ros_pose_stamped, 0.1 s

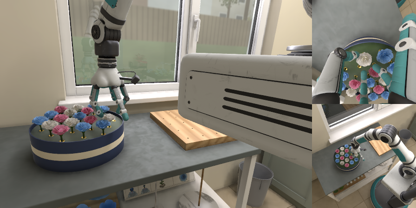R 576 131 145, 2 0 -100, 29 96 1, 49, tips 0 -32 146, 113 -37 129, 19 26 146, -19 26 147, -111 -36 131. Base. Camera 8 370 347, 76 -59 -28, -61 -79 3
pose: {position: {x: 0.5762, y: 0.1313, z: 0.1454}, orientation: {x: 0.148, y: 0.989, z: 0.003, w: 0.010}}
gripper: {position: 0.0486}
thumb: {thumb_x: 0.0000, thumb_y: -0.0323, thumb_z: 0.1463}
index: {index_x: 0.1128, index_y: -0.0367, index_z: 0.1292}
middle: {middle_x: 0.0185, middle_y: 0.0261, middle_z: 0.1463}
ring: {ring_x: -0.0194, ring_y: 0.0262, ring_z: 0.1469}
little: {little_x: -0.1112, little_y: -0.0362, little_z: 0.1308}
base: {forward: 0.0000, left: 0.0000, turn_left: 0.000}

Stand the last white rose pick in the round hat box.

pose: {position: {x: 0.5770, y: 0.1296, z: 0.1684}, orientation: {x: 0.148, y: 0.989, z: 0.003, w: 0.010}}
gripper: {position: 0.0484}
thumb: {thumb_x: 0.0000, thumb_y: -0.0320, thumb_z: 0.1463}
index: {index_x: 0.1129, index_y: -0.0367, index_z: 0.1294}
middle: {middle_x: 0.0185, middle_y: 0.0263, middle_z: 0.1463}
ring: {ring_x: -0.0187, ring_y: 0.0255, ring_z: 0.1469}
little: {little_x: -0.1130, little_y: -0.0364, little_z: 0.1290}
